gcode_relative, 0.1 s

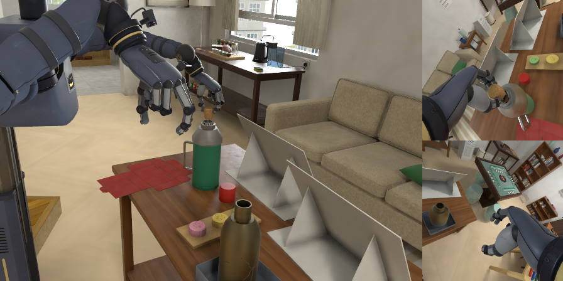R 351 -482 521, 0 0 -100, 79 -61 0, 65, tips 15 7 124, 24 86 126, 6 86 126, -10 40 66, -22 39 60. L 580 199 325, 0 0 -100, -90 44 0, 30, tips 15 -23 124, 24 -69 125, 6 -68 125, -10 -42 56, -22 -42 51. Camera 297 -1121 749, 20 90 -38, 98 -20 5

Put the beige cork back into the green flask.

T1 G91 G1 X0.0 Y0.0 Z0.0 A0.0 B0.0 C0.0 S64.2
T2 G91 G1 X0.3 Y0.8 Z0.0 A0.0 B0.0 C0.0 S15.6
